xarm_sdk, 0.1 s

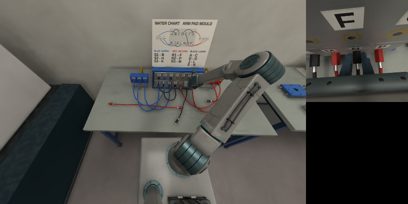R 638 -152 863, 57 -1 -82, -2 -100 -1, 19. Base. Head 0 55. Camera -4 150 1536, 57 0 -82, 0 -100 0
arm.set_servo_cartesian([637.7, -151.6, 863.2, -179.6, -34.7, -1.6])
arm.set_gripper_position(149)
base.move(0.0, 0.0, 0.0)
head.move(-0.1, 55.1)

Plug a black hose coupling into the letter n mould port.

arm.set_servo_cartesian([634.7, -152.6, 863.1, -179.6, -35.1, -1.5])
arm.set_gripper_position(0)
head.move(-0.1, 55.0)
